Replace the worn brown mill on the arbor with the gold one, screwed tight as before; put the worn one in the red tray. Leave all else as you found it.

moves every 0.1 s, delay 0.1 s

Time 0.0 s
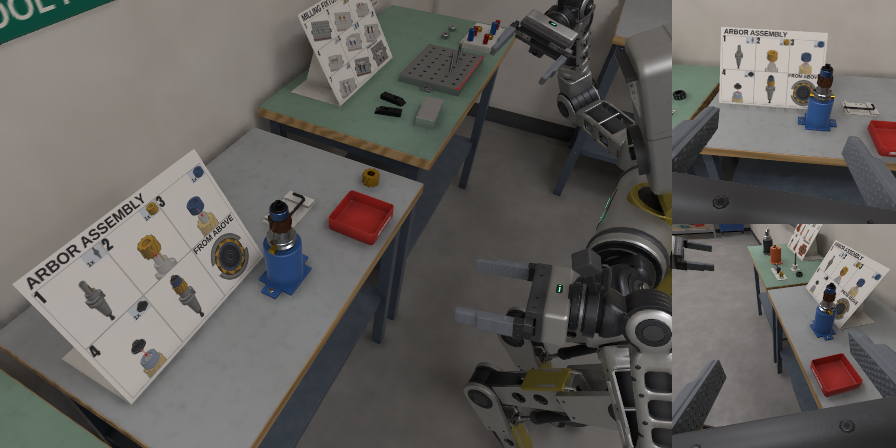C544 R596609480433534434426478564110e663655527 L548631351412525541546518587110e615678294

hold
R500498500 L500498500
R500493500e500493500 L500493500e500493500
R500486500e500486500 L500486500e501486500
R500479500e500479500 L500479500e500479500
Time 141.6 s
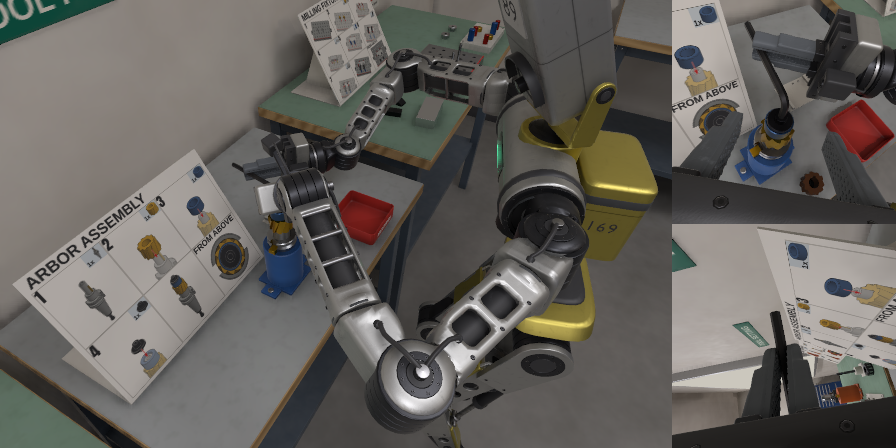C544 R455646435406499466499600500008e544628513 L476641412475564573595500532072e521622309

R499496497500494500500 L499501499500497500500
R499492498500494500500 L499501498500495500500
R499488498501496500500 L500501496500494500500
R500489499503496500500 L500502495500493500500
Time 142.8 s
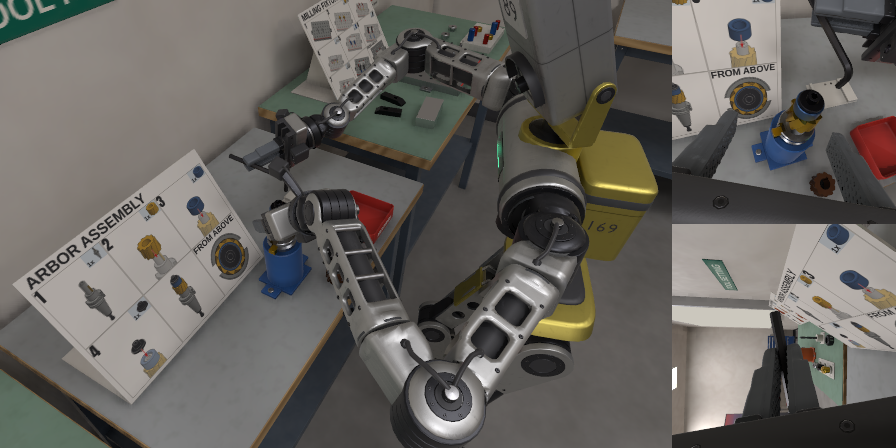C544 R457642436423512437487593534008e550619520 L476647401455564562581500559080e530622301

R506515510515488503500 L500511481499491500500
R507517511515489503500 L499511480499491500500
R507519513515489503500 L499511479500491500500
R507520513515488503500 L500511480500491500500
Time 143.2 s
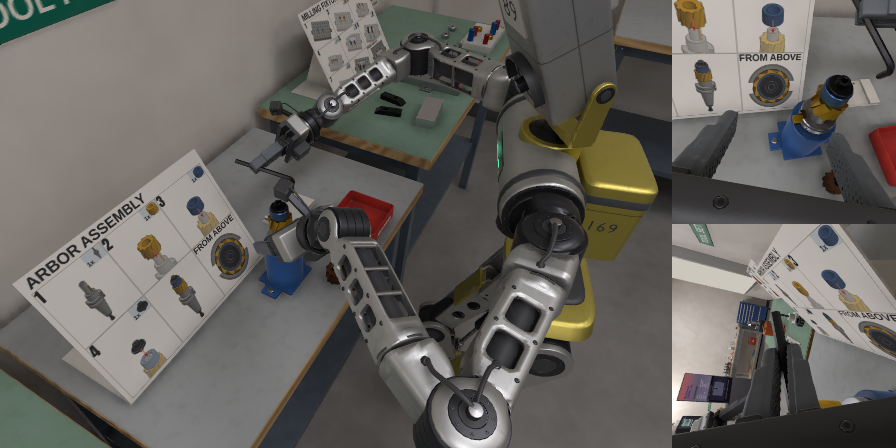C544 R460648440434524429475583550008e553624523 L476652392447564555572500570080e536623297

R507522513515488503500 L500511480500491500500
R507524514514489504500 L500510481500491500500
R508525514514489504500 L500510481500491500500
R508526515515488503500 L499510482500491500500
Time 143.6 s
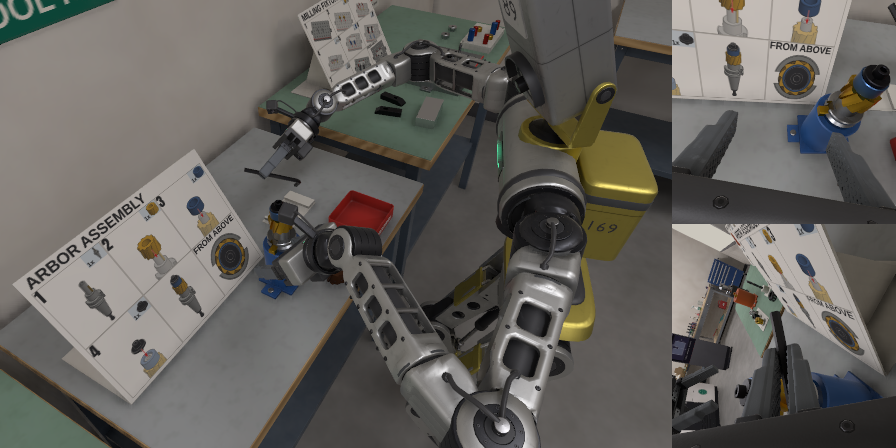C544 R463658446445536425461569562008e555629524 L476656384440564547562500579080e542624293

R507526515515488503500 L499509483500491500500
R507527515515489503500 L500508485500491500500
R507528514515489503500 L500507486500490500500
R507528514516489503500 L500506487500491500500
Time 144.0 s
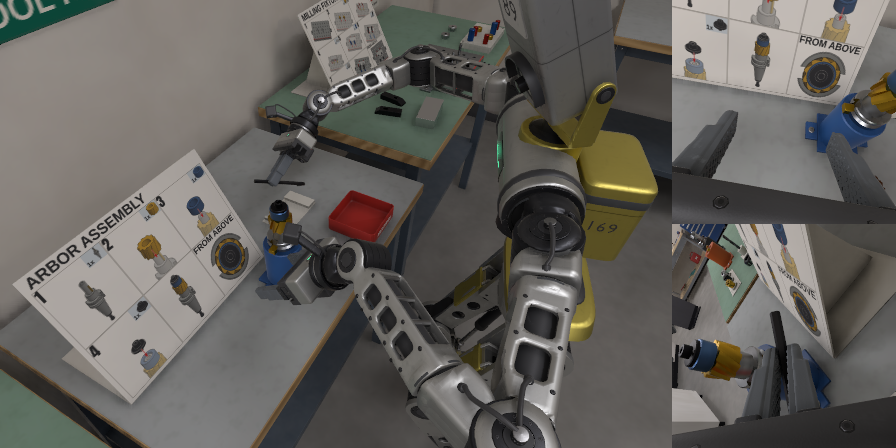C544 R466669453455550426447552567008e555631524 L476660377434564539550500586080e546624291

R506529514516488503500 L499505490500491500500
R506528514515488503500 L499503493500492500500
R506528513515489503500 L500502496500494500500
R506528513515489503500 L500501497500495500500
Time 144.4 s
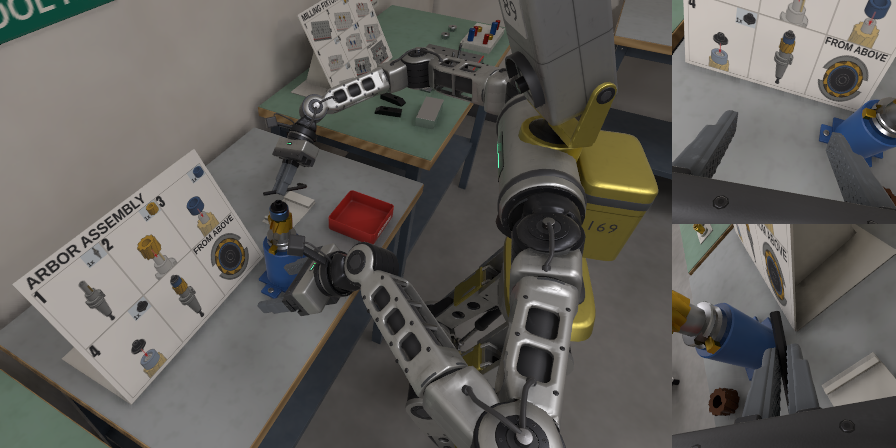C544 R468682459465565432433534566008e553632523 L475662373429564530539500592080e546624291

R505527511515489503500 L500501498500496500500
R504527510515489503500
R503526509516489503500
R503525508515489503500
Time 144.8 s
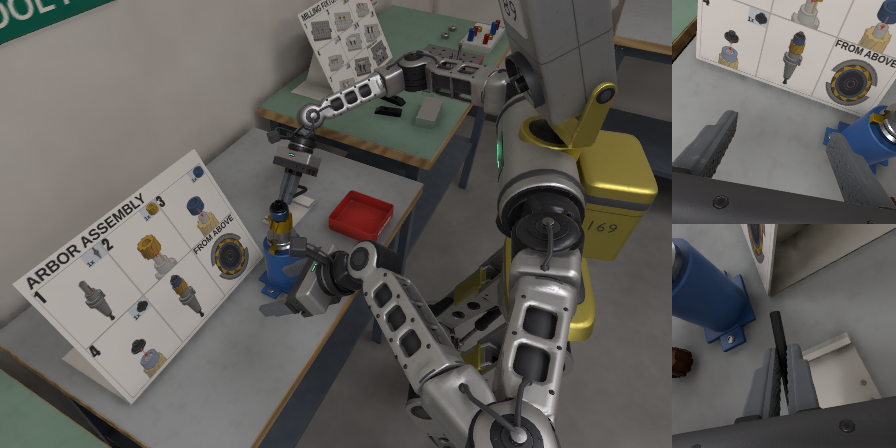C544 R470694464472577443421516560008e550633520 L476662372428564527535500594080e545624292

R502522506514489503500
R501520504512490503500
R501516502508494502500
R501514502504498501500
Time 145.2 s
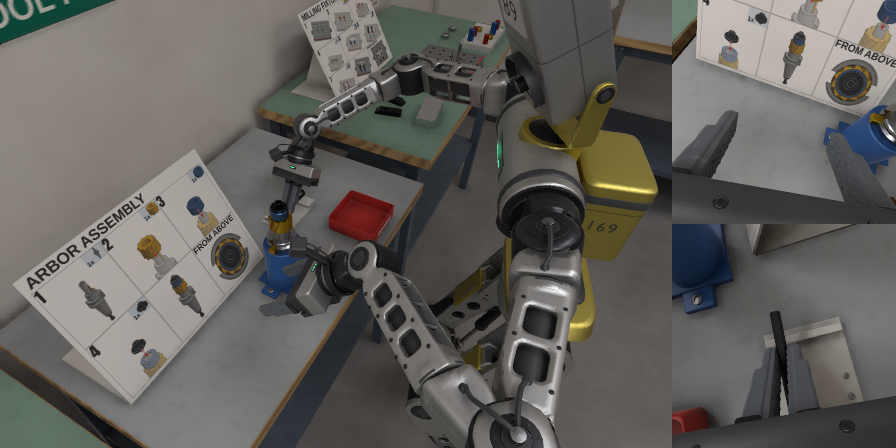C544 R471703466476586454413501548008e548633517 L476662372428564527535500594080e545624292

R500512501
R500510500501500500522
R500506499
hold
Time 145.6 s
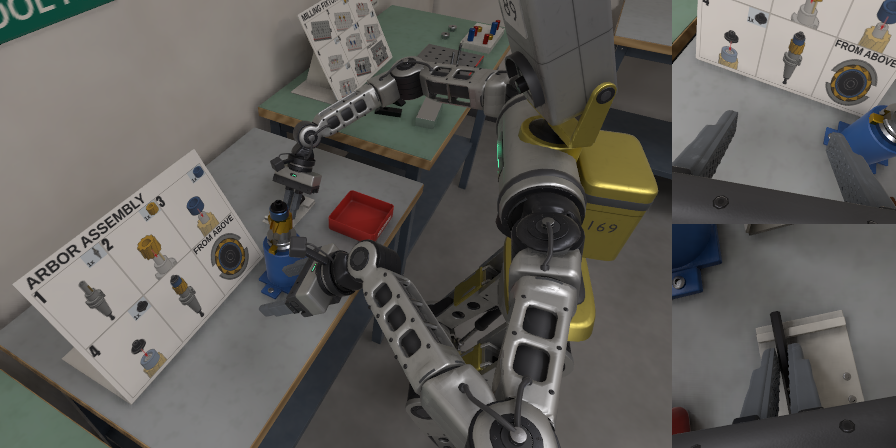C544 R471708466476587456412500548030e547635516 L475662372428564527535500594080e545624292

hold
hold
R500500500
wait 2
R501493502
R503484502
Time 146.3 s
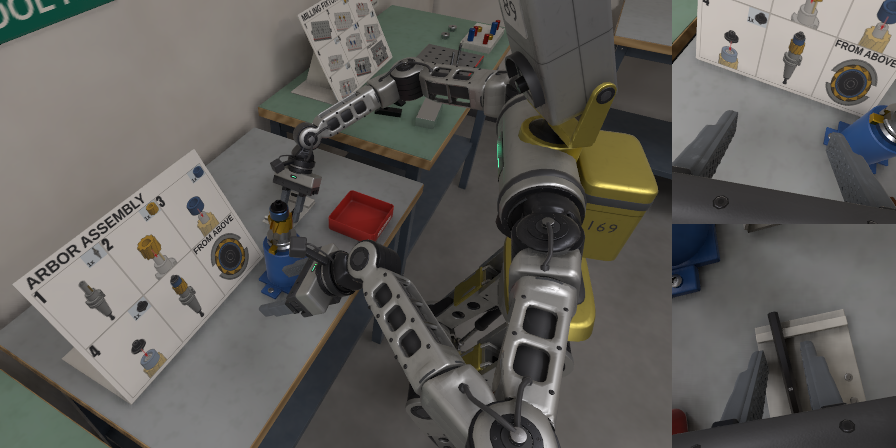C544 R472707466476587456412500548030e547635516 L475662372428564527535500594080e545624292

R511475496500501501500
R520472487500503501540
R528478475499503501540
R533486466499503501534
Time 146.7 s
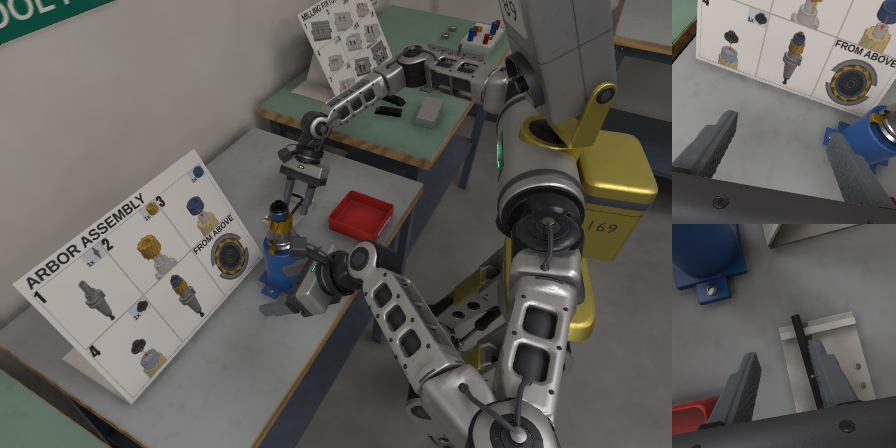C544 R479697461473586457414498551070e551627522 L476662372428564527535500594080e545624292

R535493462e503482504
R535494461499502500500
R535495459498502500500
R534496459498502500500
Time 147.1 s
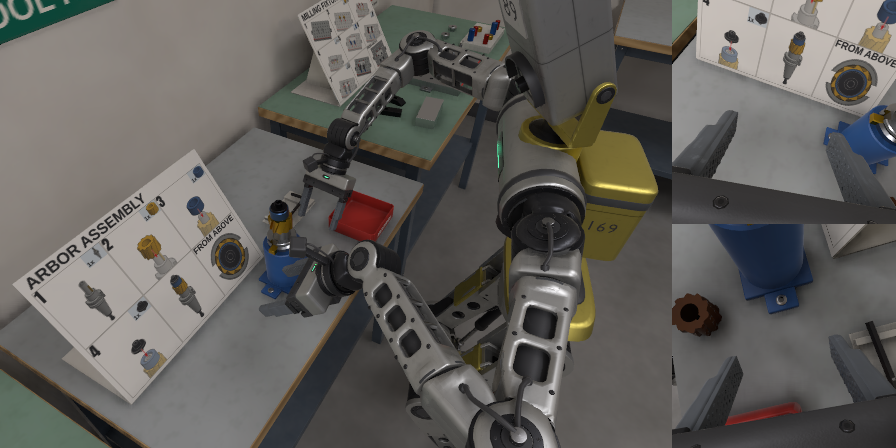C544 R494694444471585457415498553078e551621522 L475662372428564527535500594080e545624292

R531499459498503500500
R527500461498503500500
R518503469497502500500
R509505480498502500500
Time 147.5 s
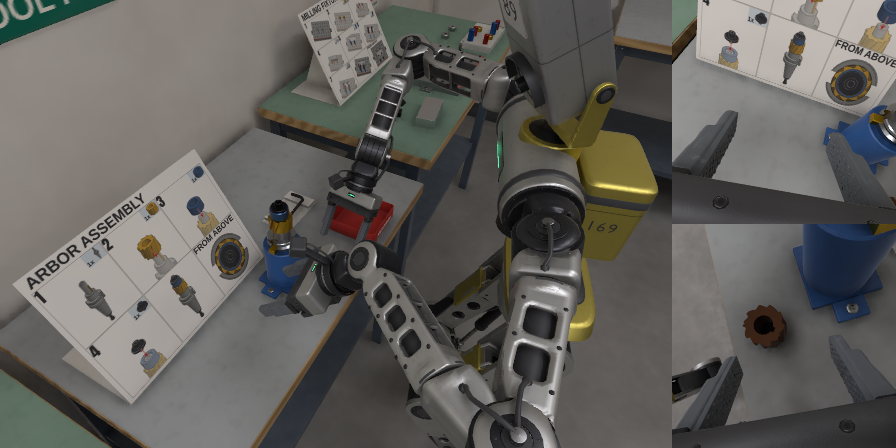C544 R506694429469584455417499556078e547623517 L476662372428564527535500594080e545624292

R504505490 L500500500
R501502497499500500500
hold
hold
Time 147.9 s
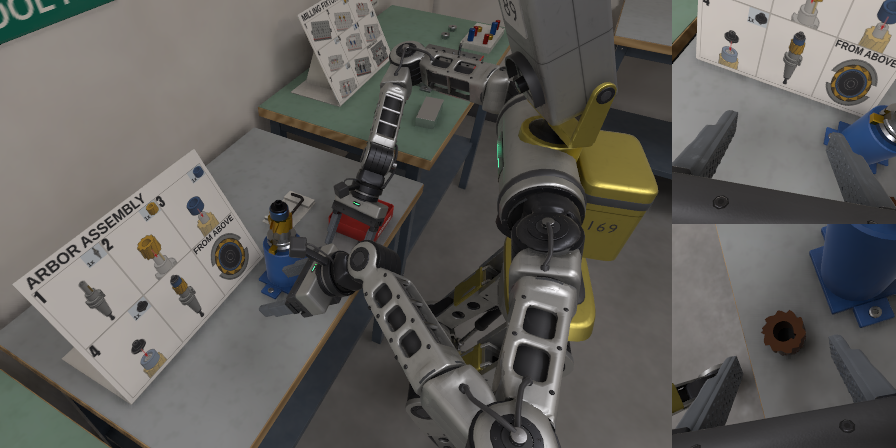C544 R507695426469583454418500557078e546626516 L476662372428564527535500594080e545624292

R500500500
hold
R499502499500500500494
R497506496
R495513493e493506491
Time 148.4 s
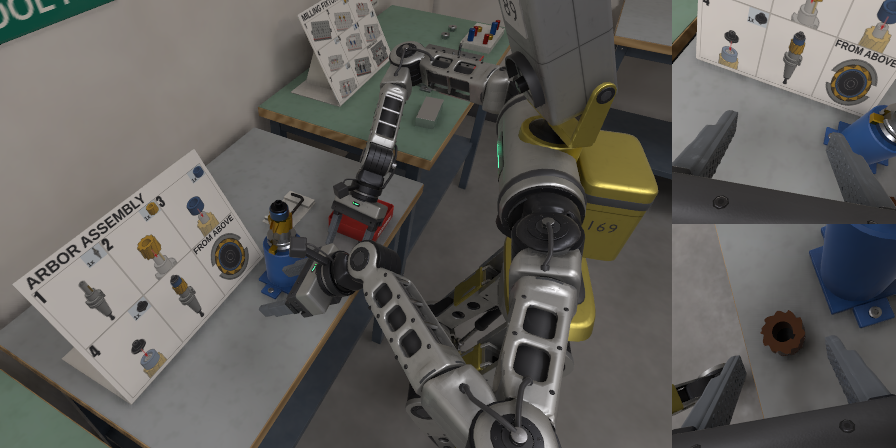C544 R506696426469583454418500557072e545626515 L476662372428564527535500594080e545624292

R492520489
R492522488
R493520489
R494516492
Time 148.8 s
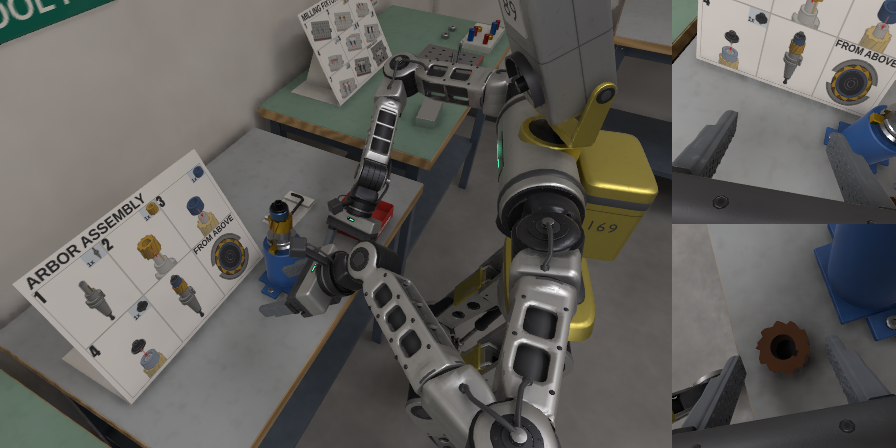C544 R503705421469583454418500557072e542632510 L476662372428564527535500594080e545624292

R495513493
R497508496
hold
R500500500
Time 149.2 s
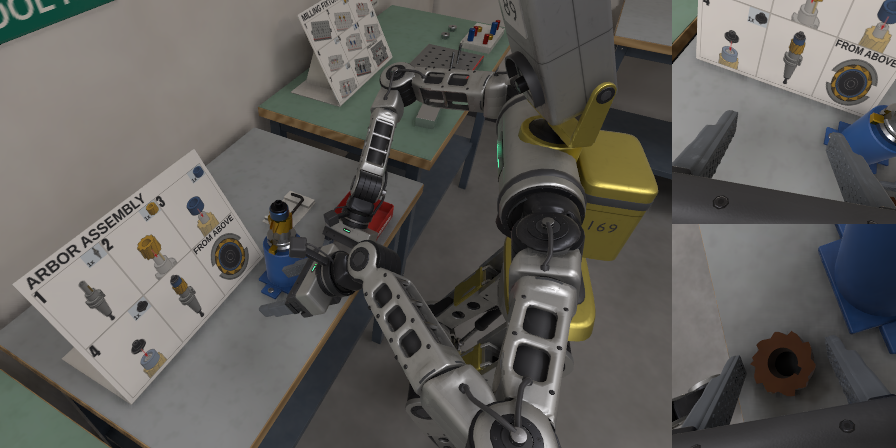C544 R502708419469583454418500557072e540635507 L476662372428564527535500594080e545624292

R500500500500500500462
hold
hold
R500500500
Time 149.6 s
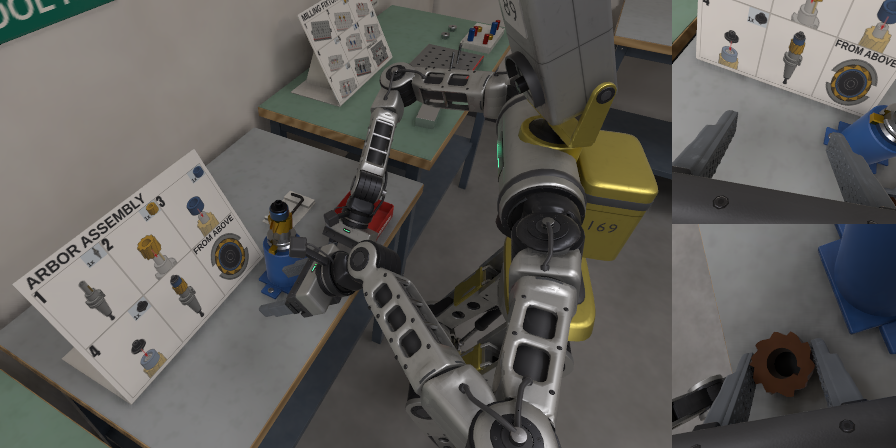C544 R502708419469583454418500557048e540635507 L476662372428564527535500594080e545624292

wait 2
R500493501
R501485503500502500500
R503474511500507501500e506486512
R507468523500512501500e513482521
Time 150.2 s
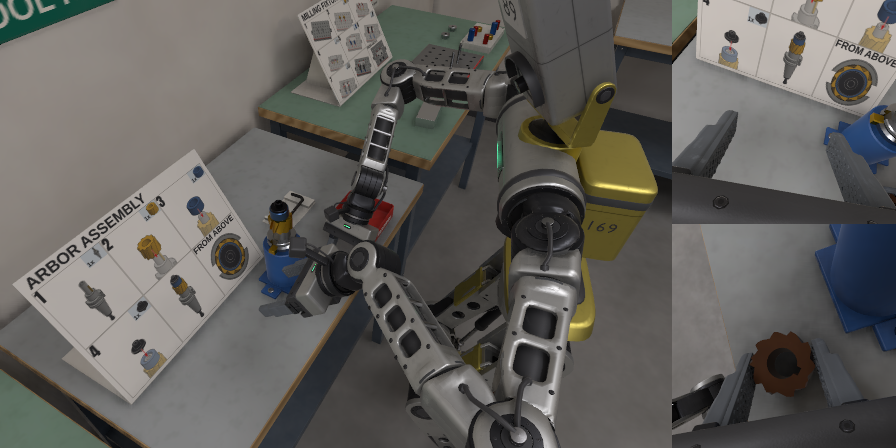C544 R502705420468583455419500559048e541633508 L475662372428564527535500594080e545624292

R510471535500514500500
R513479542500513500500
R514486546500512500500
R514490548500511500500e539493533
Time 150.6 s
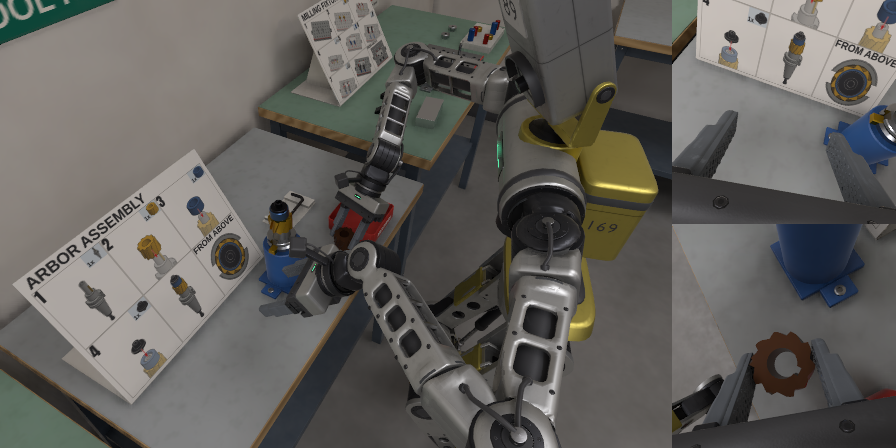C544 R507693438458583463433500575048e553627524 L475662372428564527535500594080e545624292

R514494549500510500500e542492530 Le498498500
R514497549500511500500e545495527
R513500547500512500500e544498522 L500499500500499500500
R512503542500512500500e539499516
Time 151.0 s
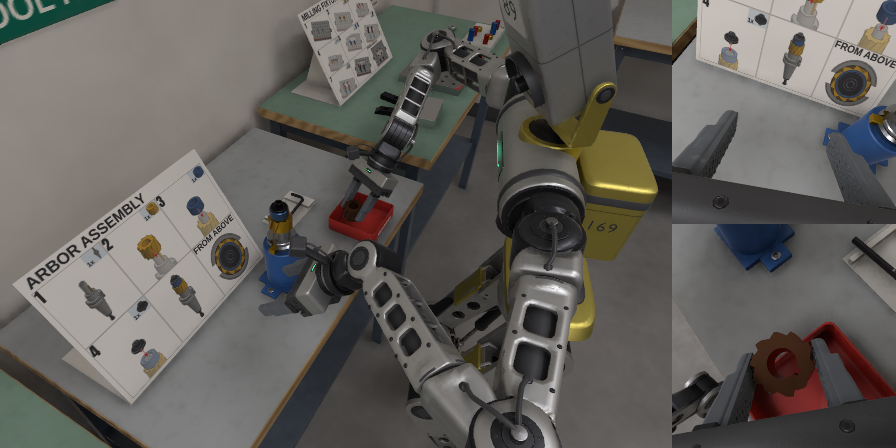C544 R513692459453583471447500585048e572625536 L475662372428564527535500594080e545623292

R507503528500510500500e526500510
R503503515500507500500
R501502505500504500500
hold
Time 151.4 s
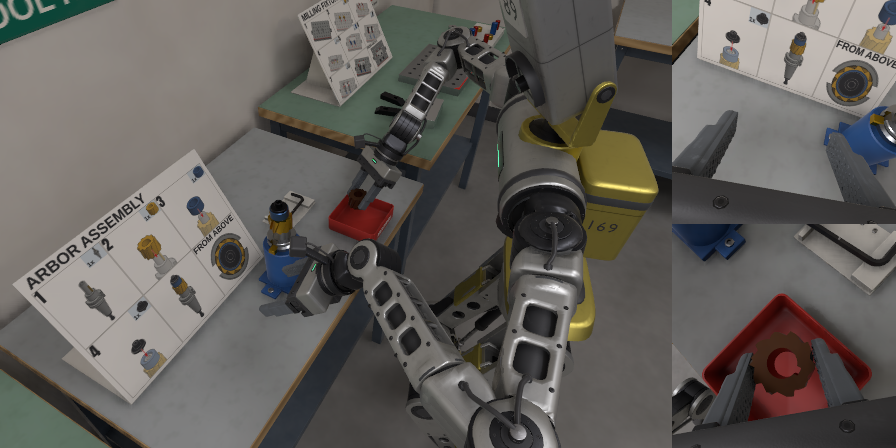C544 R514693467450583476456500590048e579625538 L475662372428564527535500594080e545623292

hold
R501504497
R502509494
R502518494
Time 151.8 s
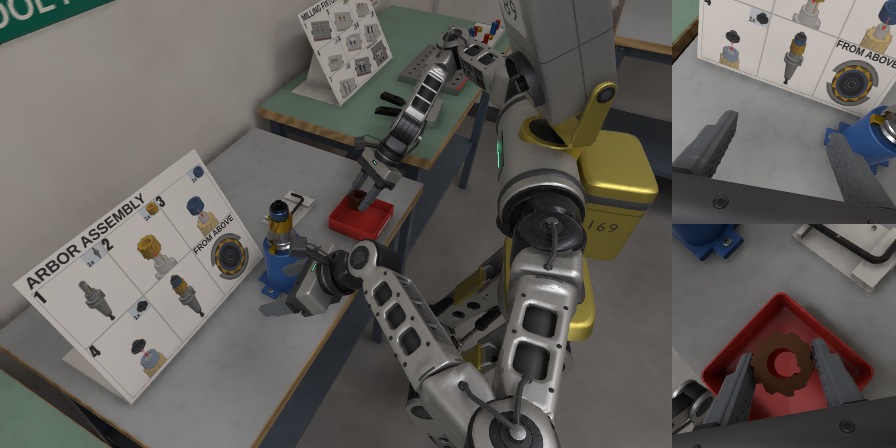C544 R515695466450583476457500590048e578627538 L475662372428564527535500594080e545623292

R502524496
R501523498
R501518499
R500513500
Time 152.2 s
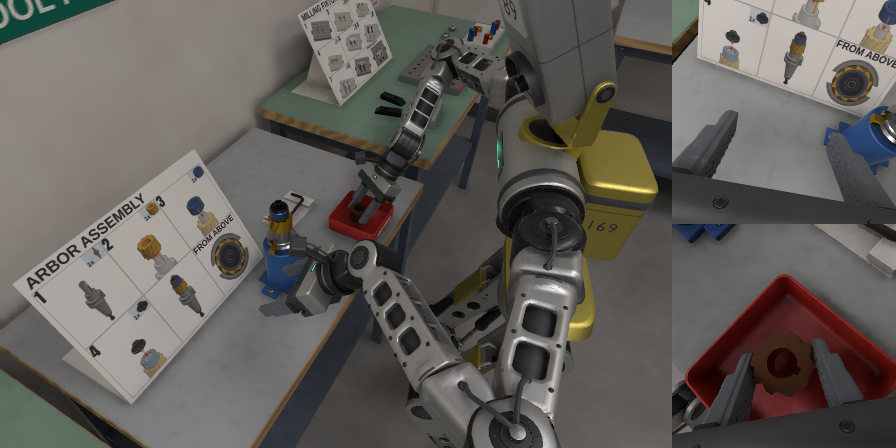C544 R515705465450583476457500590048e576633536 L475662372428564527535500594080e545623292

R500510500500500500514
R500505500
hold
hold
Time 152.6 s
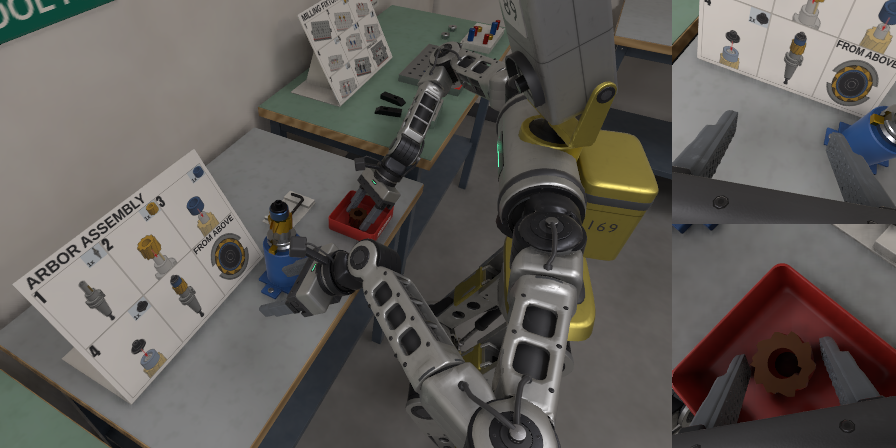C544 R515707465450583476457500590062e575634536 L475662372428564527535500594080e545623292

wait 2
R502494501
R504486502
R507474503e509482506
R508464504500500500517
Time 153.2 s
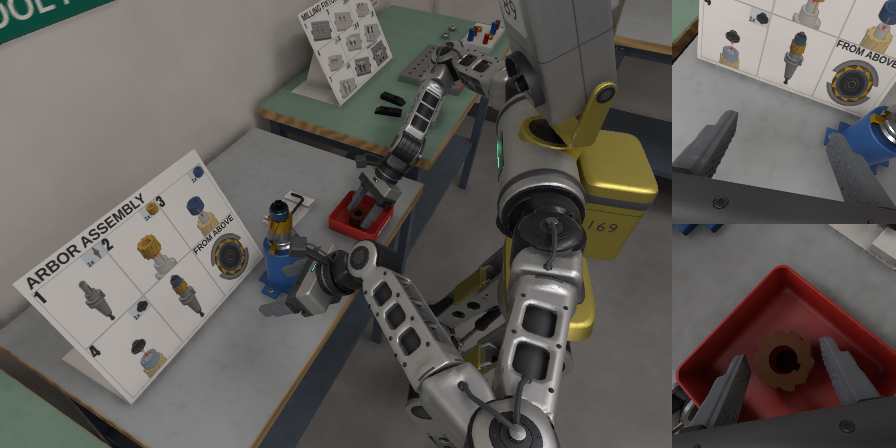C544 R517703465450583476457500590062e578630537 L475662372428564527535500594080e545623292

R501457502497502501500
R492456500495504503500
R489457497496505506500
R492461496498506508500
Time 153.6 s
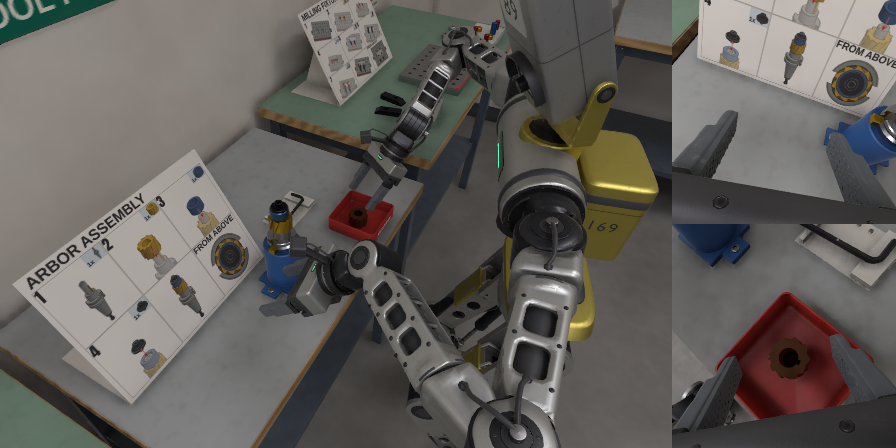C544 R516685466446580474460503592079e583624540 L475662372428564527535500594080e545623292

R496473497499506507500
R498486499500504505500
R499496500500502503500
R500499499e499498500
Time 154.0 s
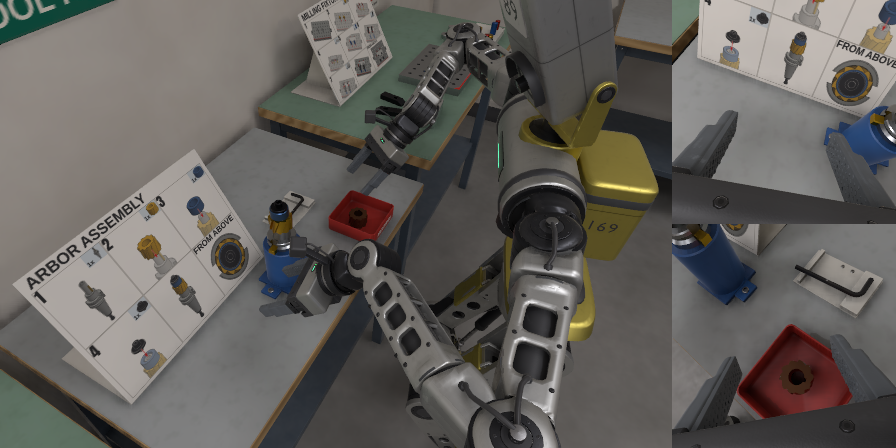C544 R514675465437575477466500594079e583623540 L476662372428564527535500594080e545623292

Re499496500
hold
hold
hold
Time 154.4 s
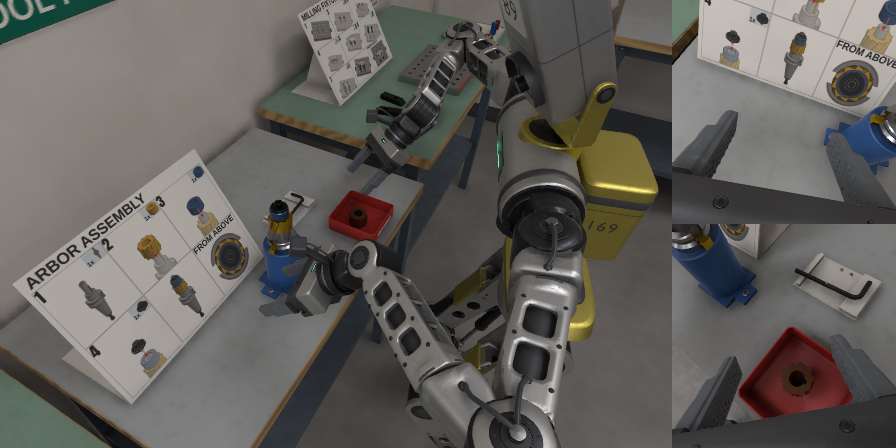C544 R514675465437574477467500594079e583622540 L475662372428564527535500594080e545623292

hold
R500501500
R500501501501500500500
hold
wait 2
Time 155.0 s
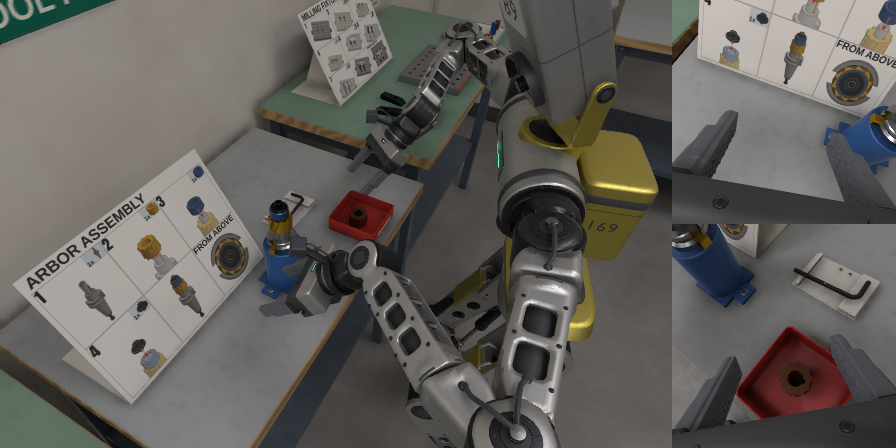C544 R514676465437574478467500594079e583622540 L475662372428564527535500594080e545623292

hold
hold
hold
hold
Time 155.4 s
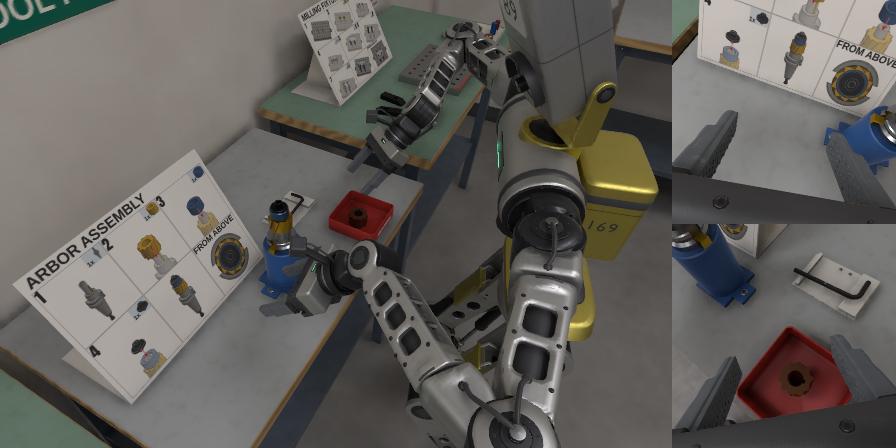C544 R514676465437574478467500594079e583622540 L475662372428564527535500594080e545623292

hold
hold
